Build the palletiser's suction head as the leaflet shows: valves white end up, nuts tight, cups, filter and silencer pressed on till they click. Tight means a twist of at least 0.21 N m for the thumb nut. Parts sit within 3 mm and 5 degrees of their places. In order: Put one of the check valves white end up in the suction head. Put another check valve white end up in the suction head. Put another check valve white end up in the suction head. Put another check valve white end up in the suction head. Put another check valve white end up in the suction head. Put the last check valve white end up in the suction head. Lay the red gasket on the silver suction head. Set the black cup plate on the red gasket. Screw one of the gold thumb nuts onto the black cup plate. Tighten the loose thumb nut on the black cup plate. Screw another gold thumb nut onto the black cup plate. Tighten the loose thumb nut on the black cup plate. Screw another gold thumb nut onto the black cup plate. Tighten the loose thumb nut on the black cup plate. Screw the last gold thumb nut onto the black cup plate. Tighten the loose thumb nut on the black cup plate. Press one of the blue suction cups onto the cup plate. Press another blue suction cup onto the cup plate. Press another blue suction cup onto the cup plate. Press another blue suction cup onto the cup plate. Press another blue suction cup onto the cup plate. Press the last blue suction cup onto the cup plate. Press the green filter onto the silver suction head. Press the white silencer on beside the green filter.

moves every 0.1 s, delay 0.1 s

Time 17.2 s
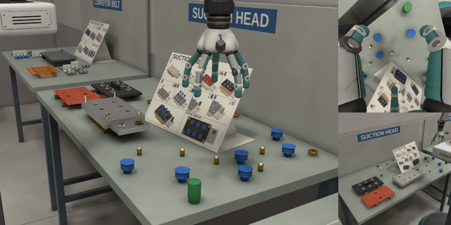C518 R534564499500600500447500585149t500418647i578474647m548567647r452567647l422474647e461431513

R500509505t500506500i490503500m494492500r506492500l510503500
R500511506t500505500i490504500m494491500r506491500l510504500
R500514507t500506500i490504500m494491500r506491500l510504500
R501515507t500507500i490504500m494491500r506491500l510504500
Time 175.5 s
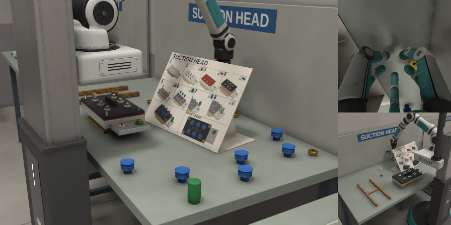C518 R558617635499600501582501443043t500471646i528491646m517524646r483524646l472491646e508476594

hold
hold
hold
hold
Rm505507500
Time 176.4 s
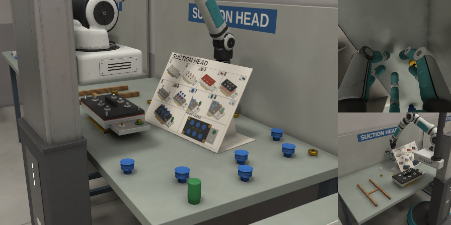C518 R558617637499600501579501438052t500471646i528491646m525535649r483524646l472491646e507476594

Rm509512500
Rm509512500
Rm509513499
Rm509513498
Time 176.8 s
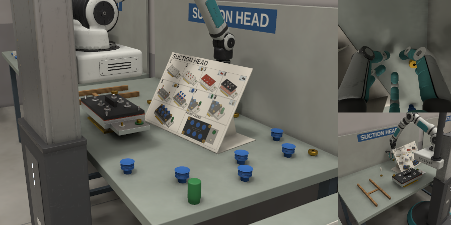C518 R558617637499600501579501438065t500471646i528491646m537551649r483524646l472491646e507476594

Rm509513497
Rm507510498
Rm505507498
R500500499m503504499
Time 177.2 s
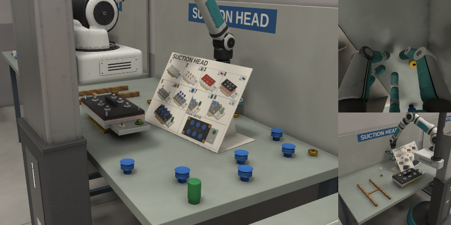C518 R558617637499600501579501438075t500471646i528491646m546564647r483524646l472491646e507476594

R502505501
R503511502m501501500
R502516501500500499500
R502518500
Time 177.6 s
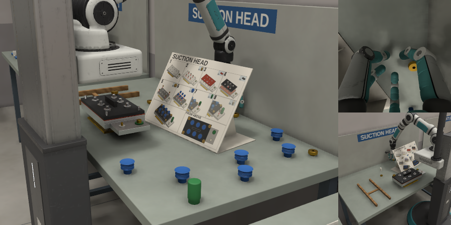C518 R559620638500600500579501438078t500471646i528491646m548566646r483524646l472491646e508479595

R500516499
R500512499500500500500
R500506499
hold
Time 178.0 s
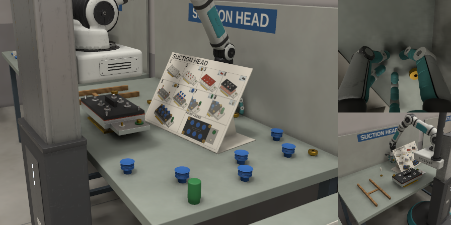C518 R560627638500600500579500438078t500471646i528491646m548566646r483524646l472491646e510484597

hold
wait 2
R495499497
R491499494
R489499493
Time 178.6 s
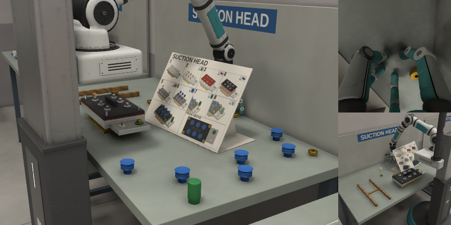C518 R559627638500600500579500438078t500471646i528491646m548566646r483524646l472491646e510484597

R490499493
R490499494
R491499494
R496498497
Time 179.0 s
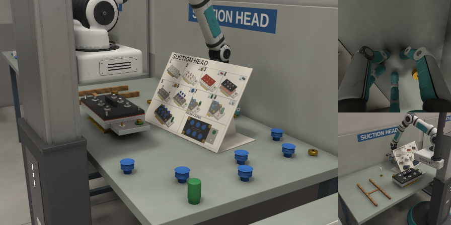C518 R554627635500600500579500438078t500471646i528491646m549566646r483524646l472491646e509481597

R500496499
R502491500
R501488500
R500488499
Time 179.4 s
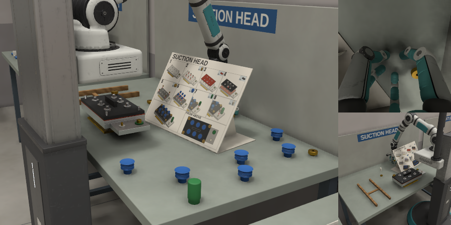C518 R554625635500600500579500438078t500471646i528491646m549566646r483524646l472491646e508479596

R500490498
R500494499
hold
hold
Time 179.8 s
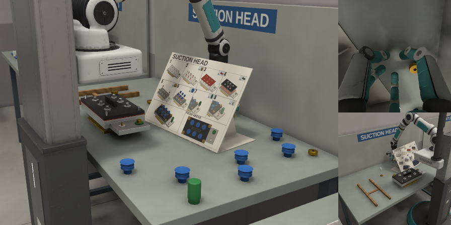C518 R554622635500600500579500438078t500471646i528491646m549566646r483524646l472491646e507477595

hold
R500495498m498498500
R500491498m496495500
R501489499m495493500
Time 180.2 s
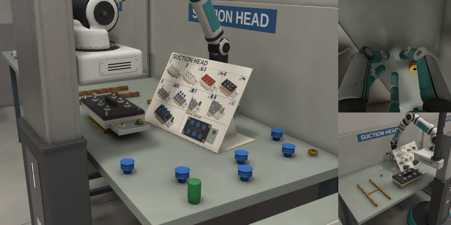C518 R554621635500600500579500438077t500471646i528491646m547565646r483524646l472491646e507477595

R504489499500501500500m494492500
R508490498m494491500
R512493497500502500500m493491500
R515495494500503500500m493491500
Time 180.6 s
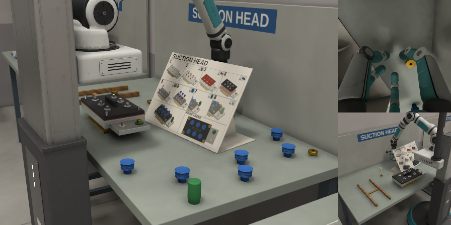C518 R557617635500600500577500437067t500471646i528491646m539554646r483524646l472491646e507475593

R516496491500504500500m493491500
R515498491500503500500m493491500
R513499492500502500500m493490500
R510499494m493490500
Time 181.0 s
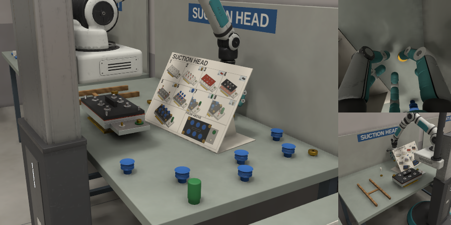C518 R564616631500600500575500433058t500471646i528491646m531543646r483524646l472491646e510476591

R507499495m493490500
R504499497m493491500
Rm493491500
Rm493491500
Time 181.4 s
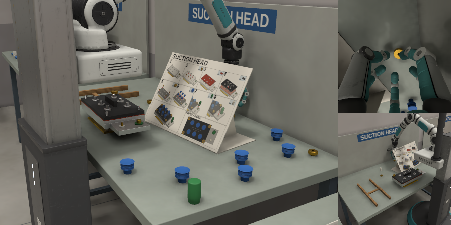C518 R566616630500600500574500433050t500471646i528491646m524533646r483524646l472491646e511477591

Rt500501500i498501500m500499500r501499500l502500500
Rt500505499i493502498m499498499r504494498l507502498
Rt500499500i501500500m499498500r500500501l499500500
R501503500
